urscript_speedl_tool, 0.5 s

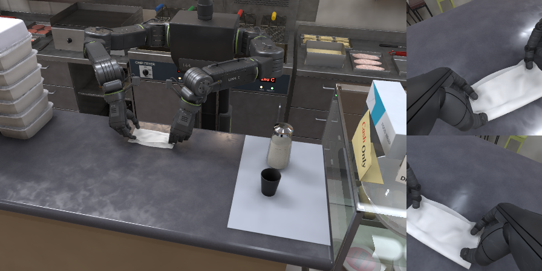R -213 670 912, 44 86 26, -20 38 -91, 15, tips 13 20 105, 13 59 105, 5 37 63, -8 34 56, -17 33 50. L -93 670 890, -29 86 42, 20 -37 91, 15, tips 12 -20 104, 13 -58 105, 5 -36 62, -8 -34 55, -18 -33 50. Camera 1900, 0 60 80, 100 -1 0

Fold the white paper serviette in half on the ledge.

speedl(in_tool([0.001, 0.008, -0.003, 0.00, 0.00, 0.00]), a=5) # right
rq_move(208) # right
set_thumb([0.000, 0.000, 0.000]) # right
set_index([0.000, 0.000, 0.000]) # right
set_middle([0.000, 0.000, 0.000]) # right
set_ring([0.000, 0.000, 0.000]) # right
set_little([0.000, 0.000, 0.000]) # right
speedl(in_tool([0.000, -0.005, -0.005, 0.00, 0.00, 0.00]), a=5) # left
rq_move(209) # left
set_thumb([0.000, 0.000, 0.000]) # left
set_index([0.000, 0.000, 0.000]) # left
set_middle([0.000, 0.000, 0.000]) # left
set_ring([0.000, 0.000, 0.000]) # left
set_little([0.000, 0.000, 0.000]) # left
